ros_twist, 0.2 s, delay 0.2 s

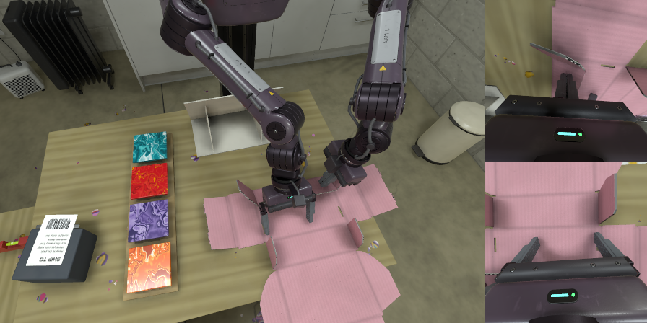R 729 -37 18, 50 3 -87, 5 -100 0, 110. L 644 95 33, 3 -25 -97, 100 4 1, 0. Base. Camera 889 -203 668, -49 12 -86, 22 97 1

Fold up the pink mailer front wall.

right_twist: {linear: {x: 0.000, y: 0.000, z: 0.000}, angular: {x: 0.00, y: 0.00, z: 0.00}}
right_gripper: {position: 0.110}
left_twist: {linear: {x: 0.000, y: 0.000, z: 0.000}, angular: {x: 0.00, y: 0.00, z: 0.00}}
left_gripper: {position: 0.005}
cmd_vel: {linear: {x: 0.000, y: 0.000}, angular: {z: 0.00}}
